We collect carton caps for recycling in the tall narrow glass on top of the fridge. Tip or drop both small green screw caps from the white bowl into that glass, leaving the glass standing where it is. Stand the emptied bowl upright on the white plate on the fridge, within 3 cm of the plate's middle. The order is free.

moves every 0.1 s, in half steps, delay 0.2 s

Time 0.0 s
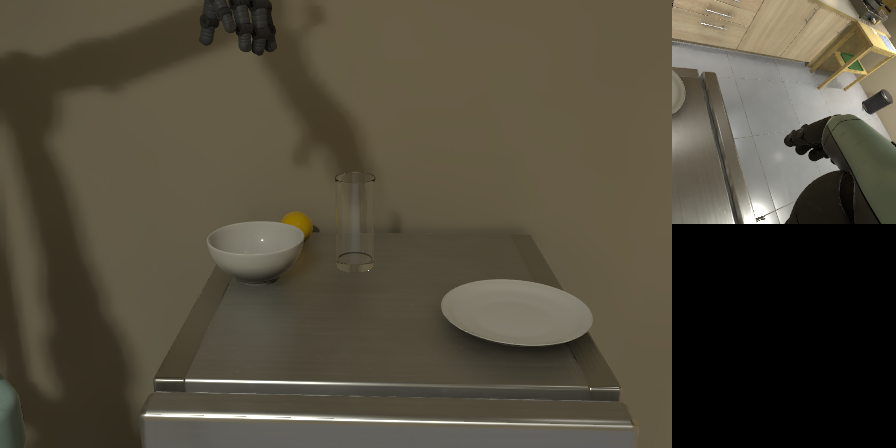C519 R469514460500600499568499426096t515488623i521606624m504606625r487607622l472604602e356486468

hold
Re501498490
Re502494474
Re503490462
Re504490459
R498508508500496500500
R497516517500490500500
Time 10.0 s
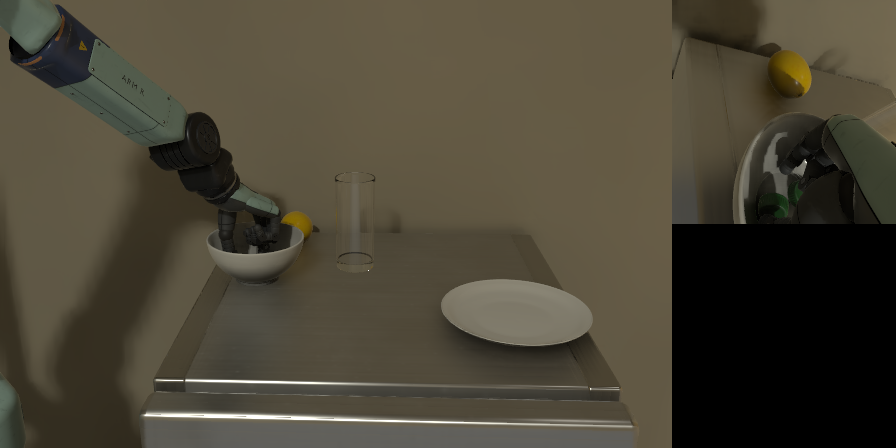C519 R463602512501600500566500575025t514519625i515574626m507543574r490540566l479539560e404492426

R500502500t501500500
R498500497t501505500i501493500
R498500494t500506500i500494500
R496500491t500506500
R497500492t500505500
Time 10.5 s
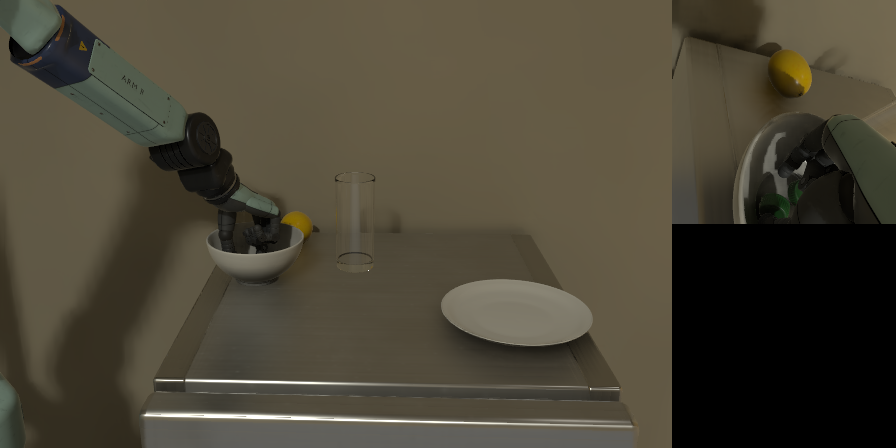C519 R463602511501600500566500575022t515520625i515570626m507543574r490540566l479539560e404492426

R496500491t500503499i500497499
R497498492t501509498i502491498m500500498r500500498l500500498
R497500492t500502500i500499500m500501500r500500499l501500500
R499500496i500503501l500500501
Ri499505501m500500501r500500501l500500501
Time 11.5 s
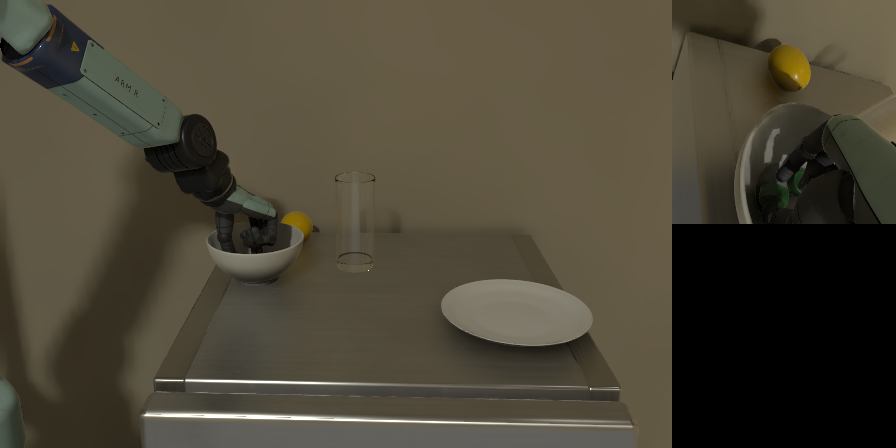C519 R462602509501600500566500575011t515528625i515565626m507544574r490540566l479539560e403492424

R496498498t500506500i501494500
Rt500505500i501494500
Rt500505500i501494500
Rt500505500i501494500
Rt500505500i501494500
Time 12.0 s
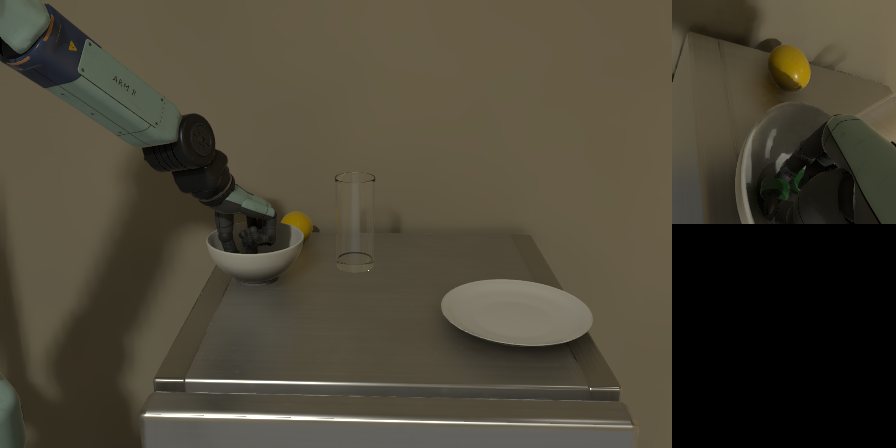C519 R462602509501600500566500575001t515535625i516559626m507543574r490540566l479539560e402492424

Rt500501499i500496499
Rt500506498i500494498m500500499r500500499l500500499
Rt501510496i501493497m500500497r500500497l501500497
Ri501496498
Rt502511497i501497498m500500497r500500497l501501497
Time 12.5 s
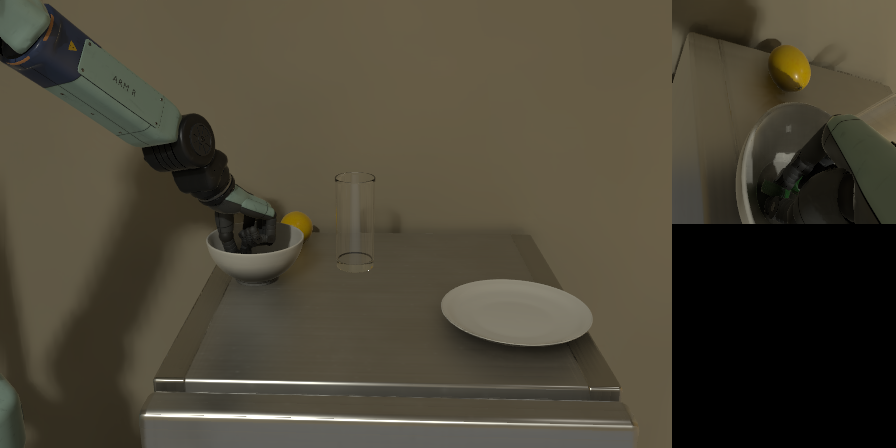C519 R462602509501600500566500575000t514535625i517551626m507543574r490540565l478539559e402492424

Rm500500497r500500497l500500497
hold
Ri500497498m500500497r500500497l500500498
hold
R500498500i500497498m500500497r500501498l500501498
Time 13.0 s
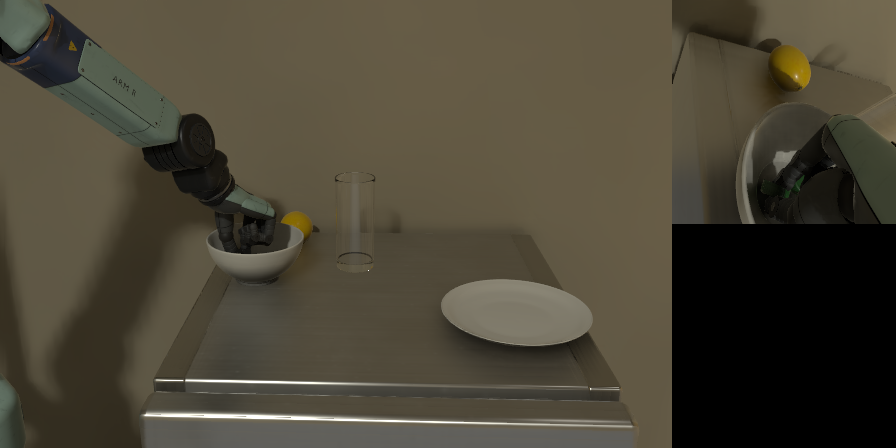C519 R462602509501600500566500575000t515536625i517551625m507544569r490540561l479539555e402492424

R502494499
R503488498
R505480497500498500500m500501498r499501499l500501499
R506472498
R509466499
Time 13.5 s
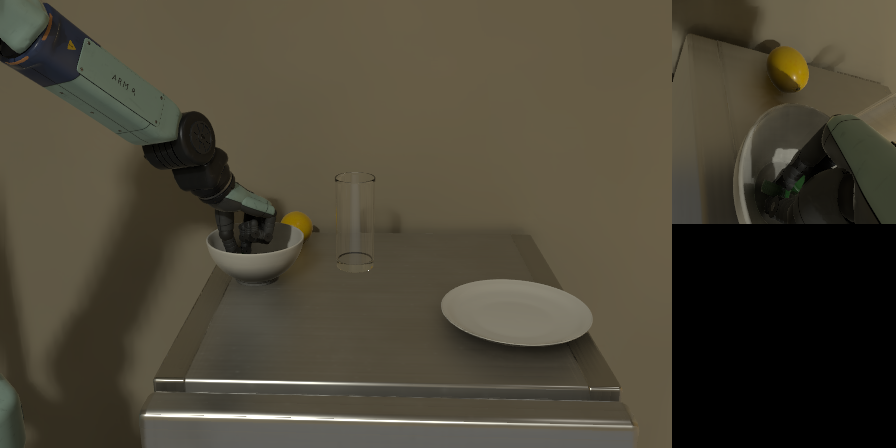C519 R462601508501600500566500575000t515536625i517551625m507544566r490541558l478540553e402492424

R510464501501498502500
R510462501
R511460502500496500500
R511458502
R511460502
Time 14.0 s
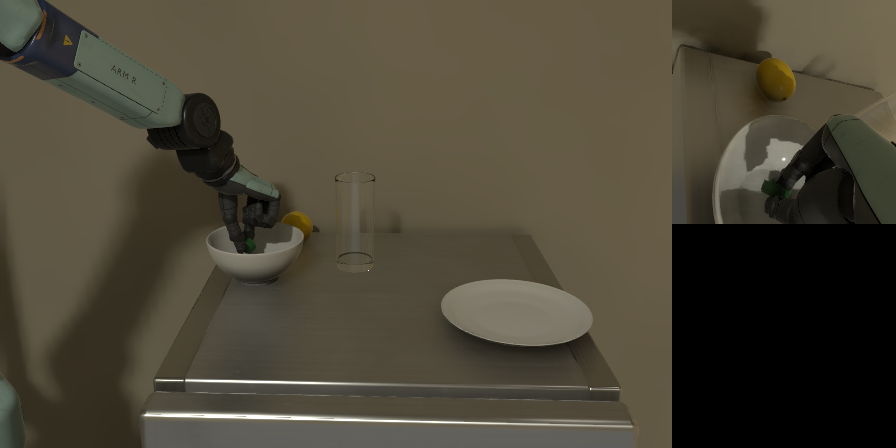C519 R464593508500600500565500576000t515536625i517551625m507545564r490542558l478541552e402493418

R508466502500498500500
R507472503
R506480501
R504486499
hold
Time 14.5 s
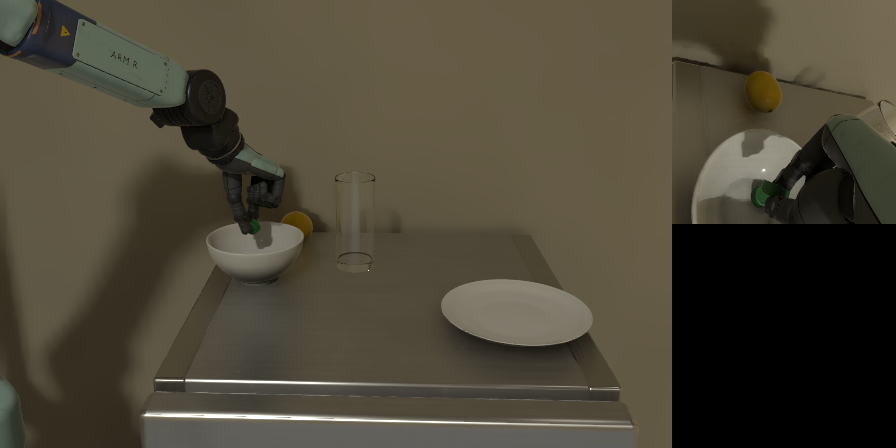C519 R465586509501600500564500577000t515536625i517551625m507545564r490542558l478541552e401494415

R500498500
Rt503511497i500498499r500501500
hold
hold
R503492501500498500500
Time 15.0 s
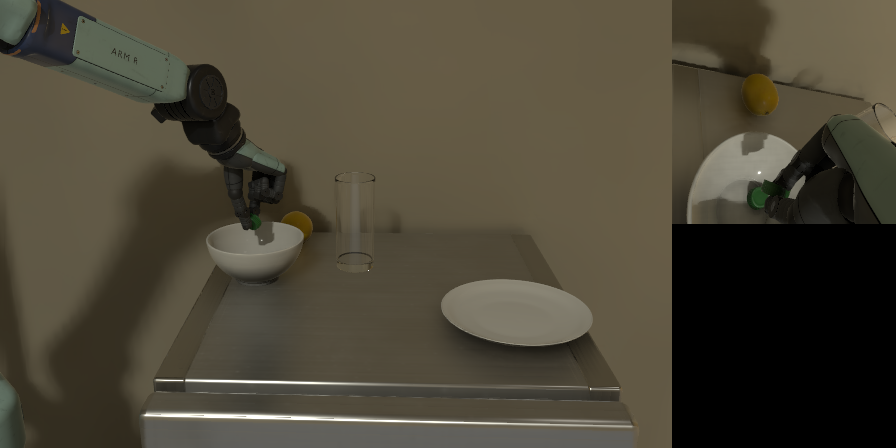C519 R466585509501600500564500577000t515536625i517551625m507545564r490542558l478541552e401494414

R506482501500496500500
R511468502500494500500
R514458503500492500500e518520473
R519448507500490500500e525524469
R523442506500486500500e530526473
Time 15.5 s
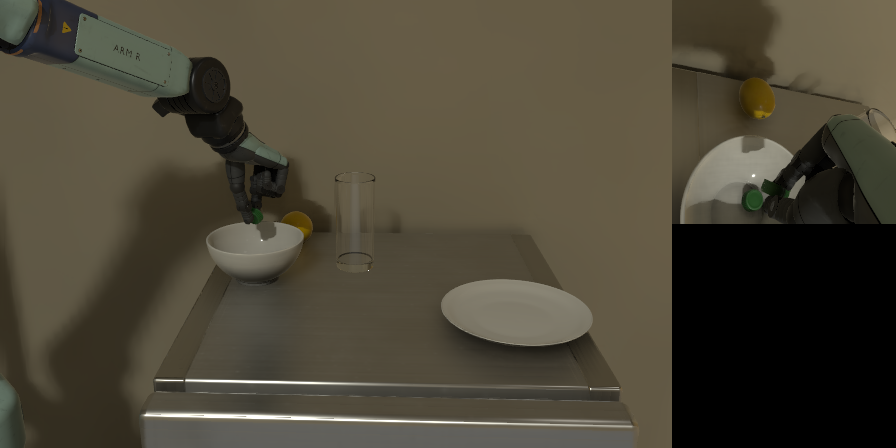C519 R467582509501600500562500578000t516536625i517551625m507545564r490542558l478541552e402495413

R530442509500486500500e533526481
R533444509501486502500
R538450513501486502500
R544456516500486500500
R553462518500486500500
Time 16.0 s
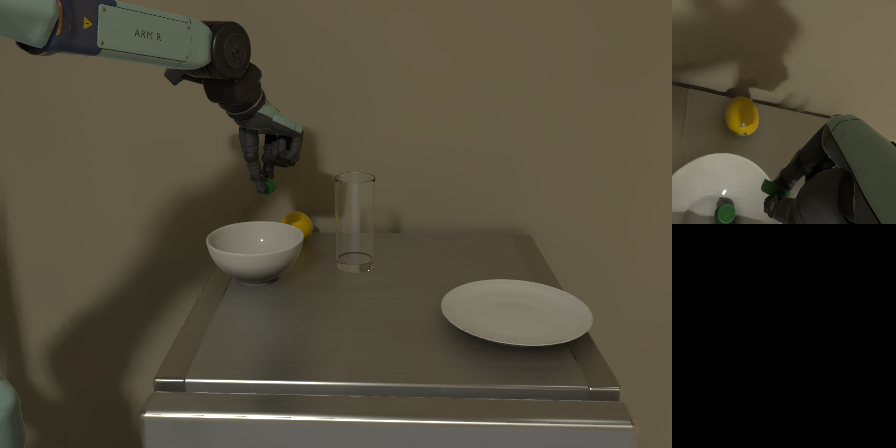C519 R472570511500600500555499584000t516536625i517551625m507545564r490542558l478541552e407500408

R561466519500486500500
R566472523500486500500
R567478525500484500500
R567486525500484500500
R568492522500486500500
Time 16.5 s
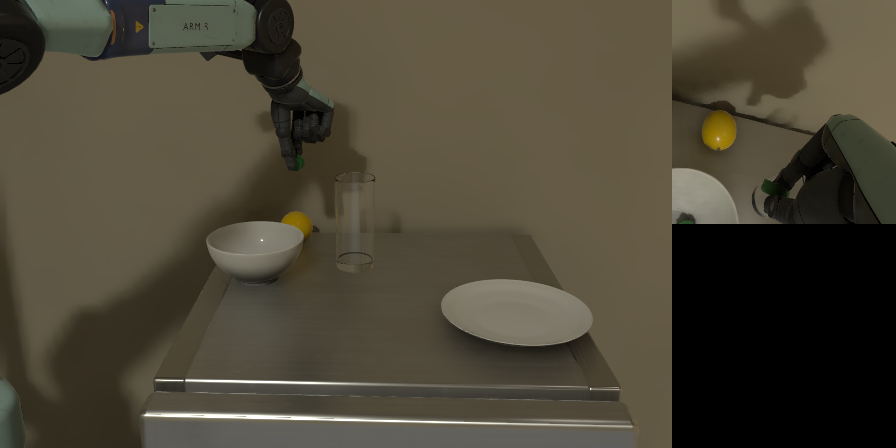C519 R483563514500600501546499589000t516536625i517551625m507545564r490542558l478541552e419507409

R567498520502486499500
R564504520501486497500e560548532
R560512518501486497500
R552516513500488500500
R543514507500492500500
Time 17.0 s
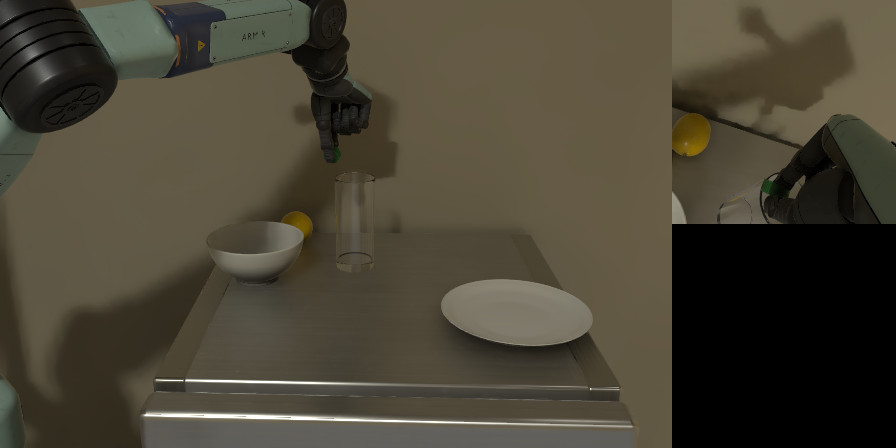C519 R498561519500600501535499594000t516536625i517551626m507545564r490542558l478541552e432516416

R532512505500494500500
R518508502
hold
R503500501
hold
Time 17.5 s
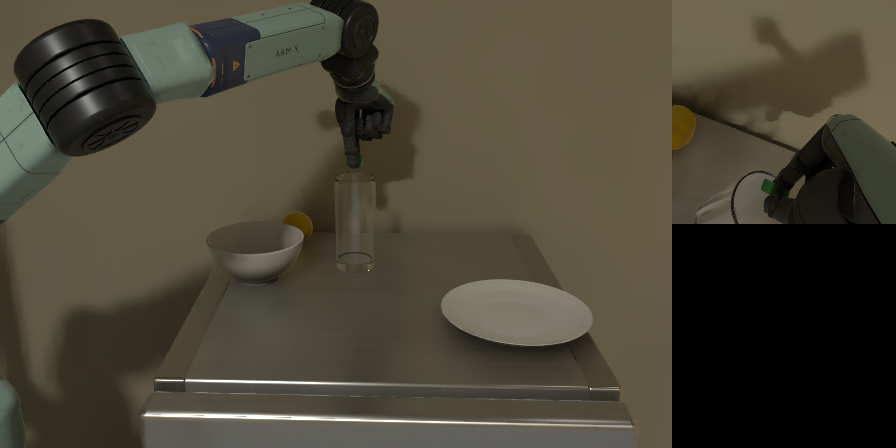C519 R506564521500600501530499595000t516536625i517551626m507545564r490542558l478541552e439522420

hold
Rt501511496
R500500500
R499502498
R499506496
R499510496
R499514496
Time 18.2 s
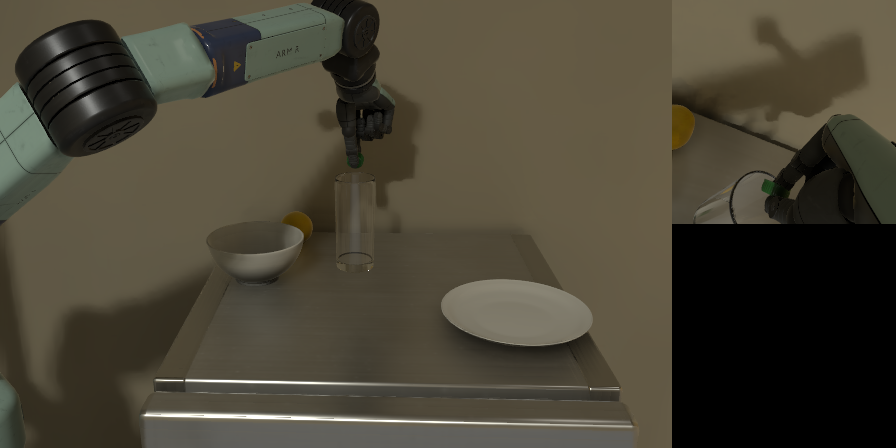C519 R506564521500600501530499595000t515536625i517552626m507545564r490542558l478541552e440523420

R498516497
R497516495
R498516494
R499512496
R499510496
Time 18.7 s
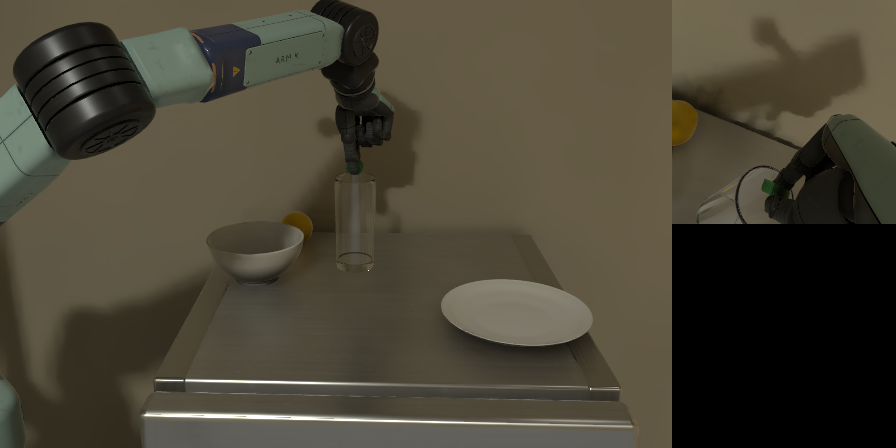C519 R506566520500600501530499595000t515536625i517552626m507545564r490542558l478541552e440523419

hold
hold
hold
R500500500
hold
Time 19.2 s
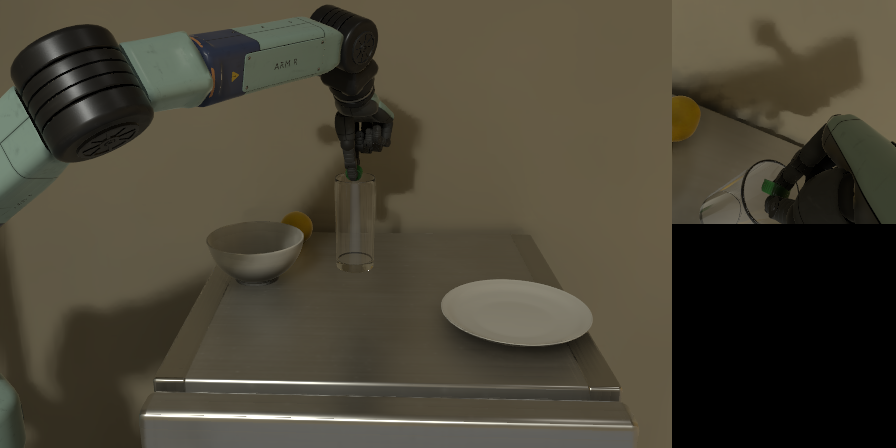C519 R506568519500600501530499595000t515536625i517552626m507545564r490542558l478541552e439523418

hold
Rt501506499i500499500
Rt500501500i500501500
Rt500498500i500502501
Rt500496500i499504501
Rt500490499i497517501m500499503r500500502l500500502
Rt500485499i498521500m500499506
Rt500491500i499518500m500498505r500497504l501498505
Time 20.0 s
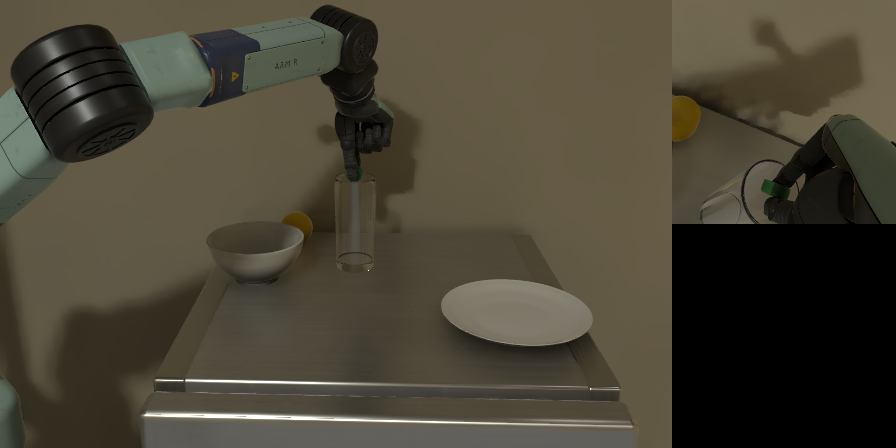C519 R506568519500600501530499595000t515534625i517553626m507545564r490542558l478541552e439523418

Ri500506499m500498504r500498504
Ri500500499m500499503r500500503l500500503
Rt500498500r500501503l500500502
Rt500498500m500501502r500500502l500500502
Rr500500502
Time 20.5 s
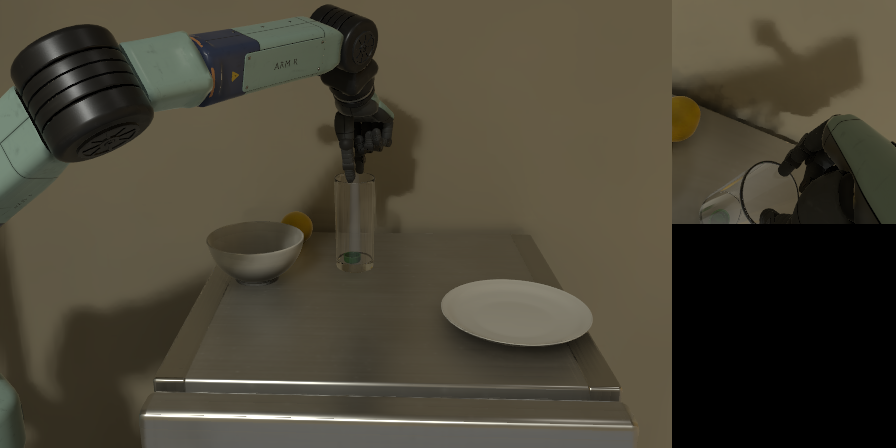C519 R506568519500600501530499595019t515523624i515572626m507542571r490541563l479539557e439523418

Rr500499501
Rm499501502r500499501
Rt500498500
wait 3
R501498502
R501492504
R501484504
R494480502499498498500
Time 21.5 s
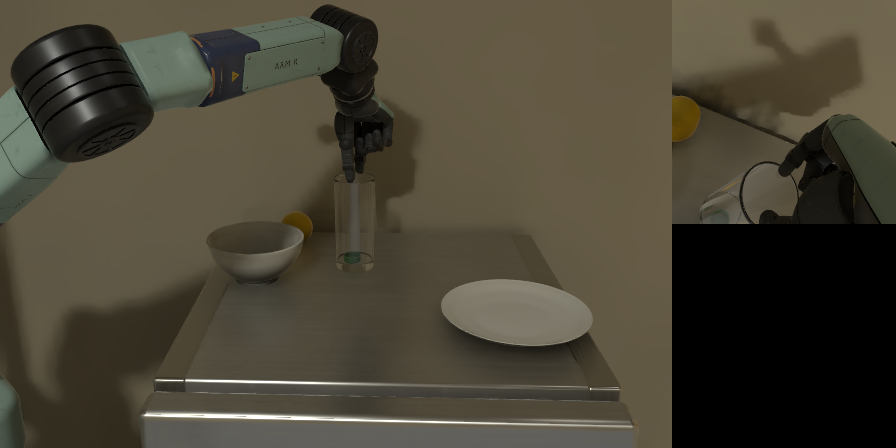C519 R506568519500600501530499595021t515522624i515572626m506543574r490540566l478539559e439523418

R488480496501496497500t500501500
R478478493499494496500
R469476490500490493500
R452482486499486488500
R442492481500484486500e466484453
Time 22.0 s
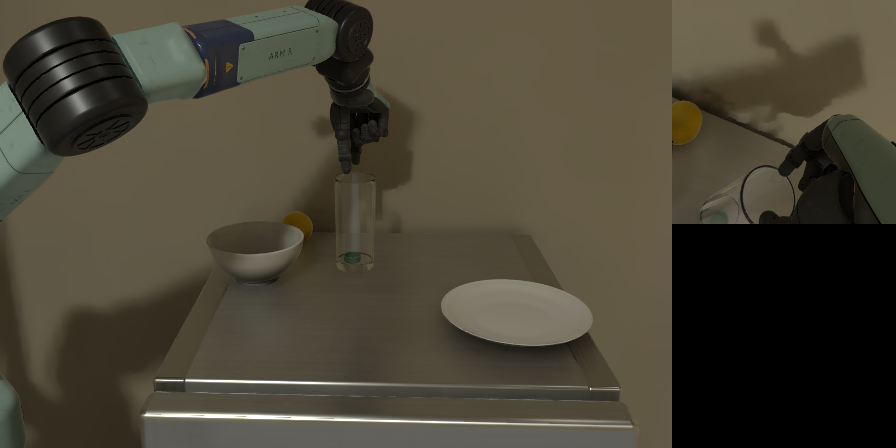C519 R504565519502600501529499596021t515522624i515572626m506543574r490540566l478539559e438522418

R431500479499482484500e463486445
R428506478499482484500
R423510479499480484500
R423514479499480484500
R425516478499480484500
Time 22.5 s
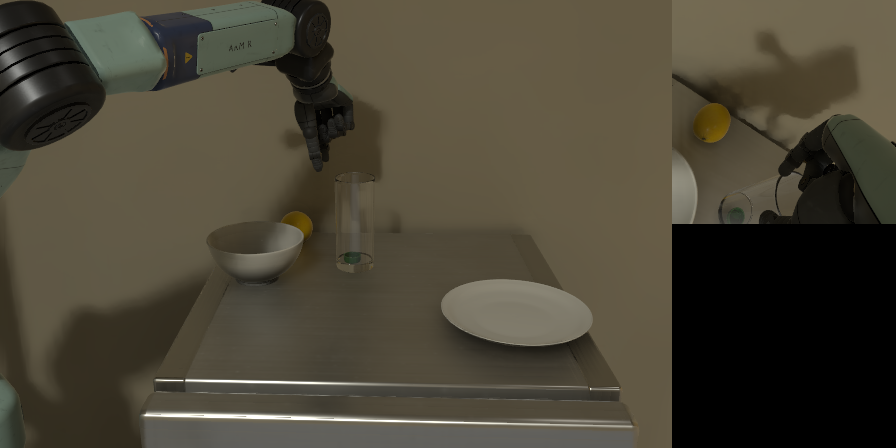C519 R491563515513599501516497599021t515522624i515572626m506543574r490540566l478539559e431518409

R429516480499480484500
R438520483499480484500
R445524486499480484500
R450536486499480484500
R452548486501478483500
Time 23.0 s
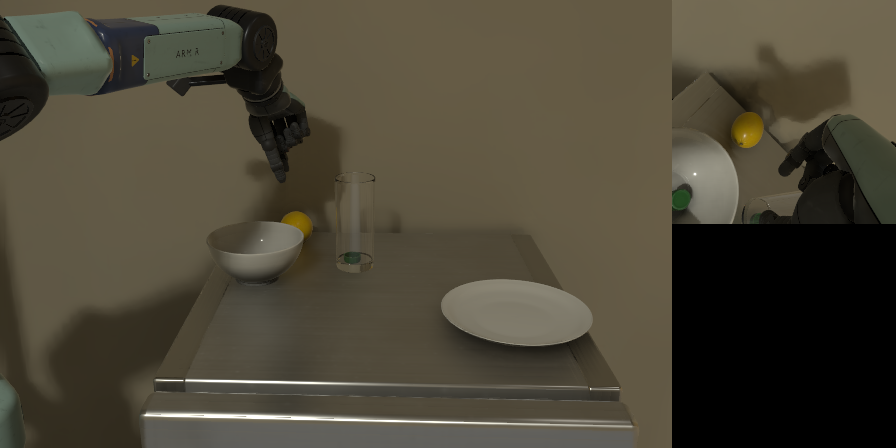C519 R478566512524597503503497600021t515522624i515572626m506543574r490540566l478539559e422516399

R457562486501478483500e493528461
R464570486501478483500e500530464
R472574487499480484500e506532472
R479576490499480484500
R487576494
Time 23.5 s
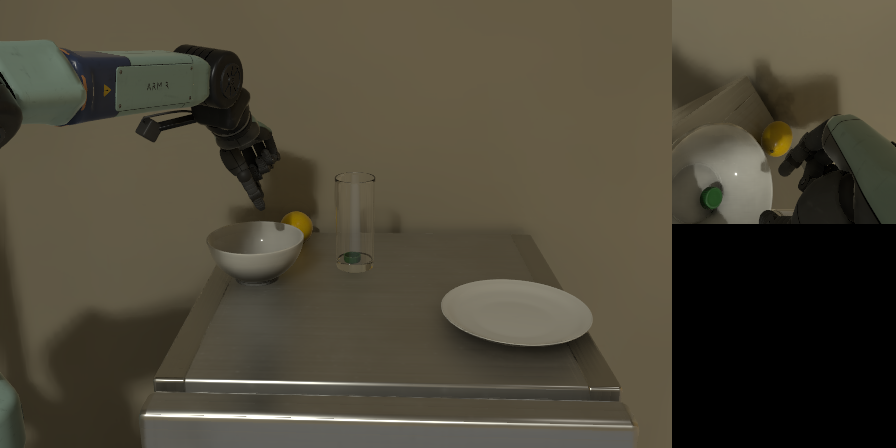C519 R468577509536593507485498599021t515522624i515572626m506543574r490540566l478539559e419519391

R493572497
R501564502
R505554504
R509540506
R509530503
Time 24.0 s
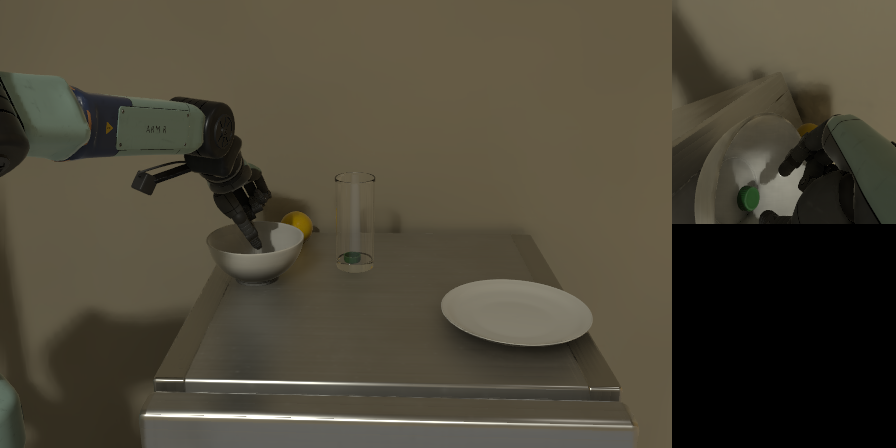C519 R466592508541591510478499598021t515522624i515572626m506543574r490540566l478539559e422523389

hold
hold
hold
R500500500
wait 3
R503502501
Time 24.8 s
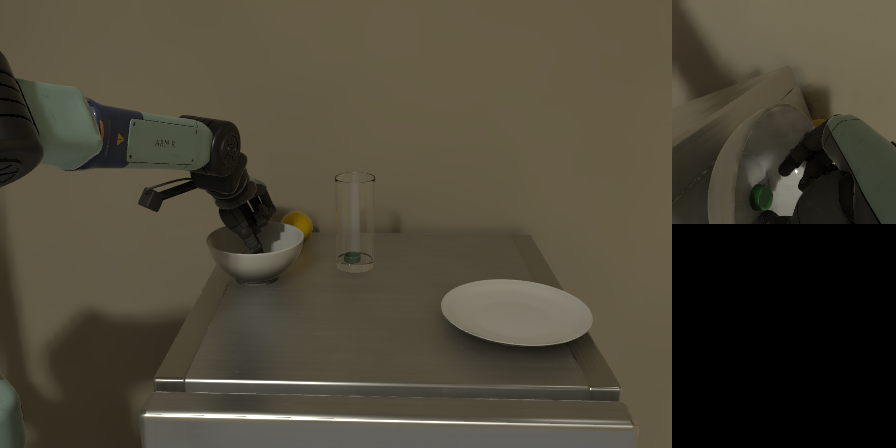C519 R467597509541591510478499598021t515522624i515572626m506543574r490540566l478539559e424524391

R504504502
R507506503
R507508503
R508512502
R507514503
R508516504
R508514504
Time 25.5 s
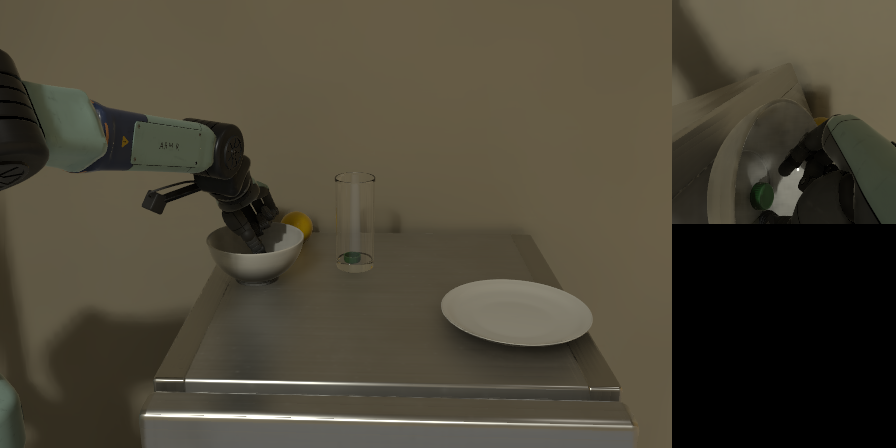C519 R468598509541591510478499598021t515522624i515572626m506543574r490540566l478539559e425525391

R507514503
R506512501
R504510499
R503508501
R501506502
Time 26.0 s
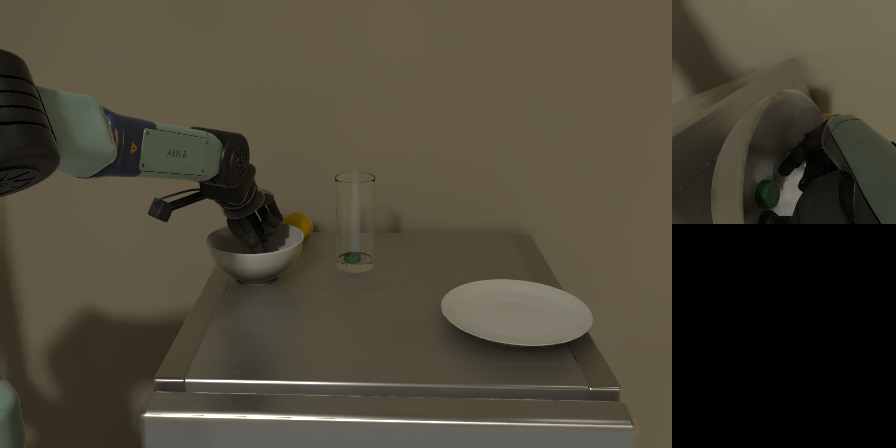C519 R470601510541591510478499598021t515522624i515572626m506543574r490540566l478539559e427526392

hold
hold
R500502500
hold
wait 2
Rt500505500i500494500
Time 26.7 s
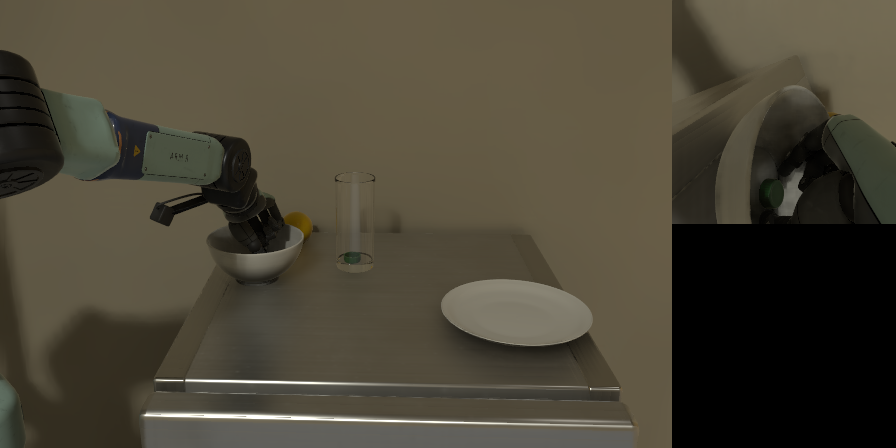C519 R470603510541591510478499598021t515522624i515572626m506543574r490540566l478539559e427526393

hold
Ri500494500
Rt500504500i500494500
Rt500504500
Rt500502500i500496499
Rt500506498i501492497m500500497r500501498l501500498
